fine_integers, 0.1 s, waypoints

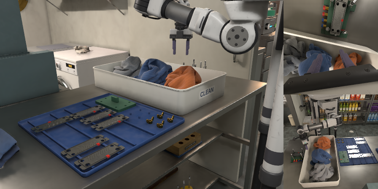R 544 -436 182, 0 0 -100, -100 -7 0, 56. Base. Camera 205 821 403, 39 -86 -33, -91 -40 -3
54363,-43554,18182,-22950,21449,-85,5593,0,0,0

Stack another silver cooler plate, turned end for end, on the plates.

57186,-37538,18662,-25374,18373,-30,5593,25,51,5
